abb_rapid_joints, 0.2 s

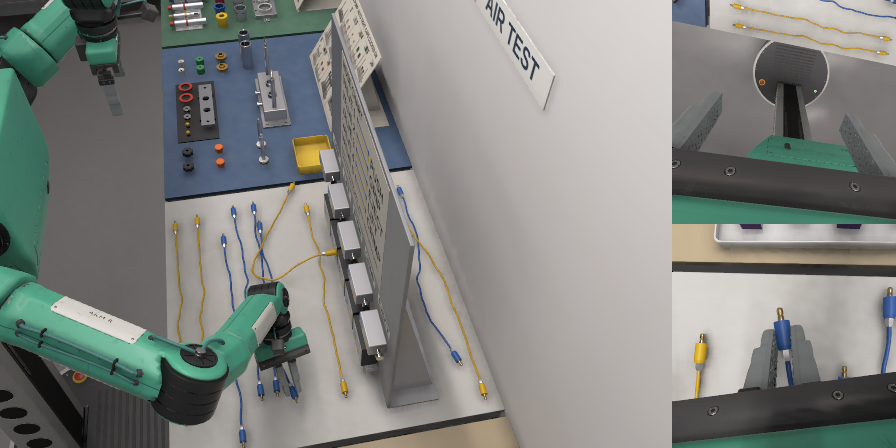R joints 78 32 -119 92 -123 86 -28, 573 -294 82, 12 -56 -82, -98 -21 0, 13. L joints 115 35 -66 125 130 -106 101, 328 114 603, 0 0 -100, 0 -100 0, 110. Torso joints 828. Base. Camera 540 -935 1355, 13 64 -76, 98 -19 0
T_ROB_R: MoveAbsJ [78.0,32.3,-118.8,92.4,-123.4,86.1,-28.3], vmax, fine, tool0;
T_ROB_R: g_MoveTo 13.5;
T_ROB_L: MoveAbsJ [114.8,34.7,-66.3,125.3,130.0,-106.1,101.0], vmax, fine, tool0;
T_ROB_L: g_MoveTo 110.0;
Set_torso [827.8];
Set_base [0.0,0.0,0.0];

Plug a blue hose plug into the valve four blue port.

T_ROB_R: MoveAbsJ [80.0,31.7,-119.9,96.4,-126.3,85.4,-32.2], vmax, fine, tool0;
T_ROB_R: g_MoveTo 0.0;
Set_base [-0.1,-0.1,0.0];
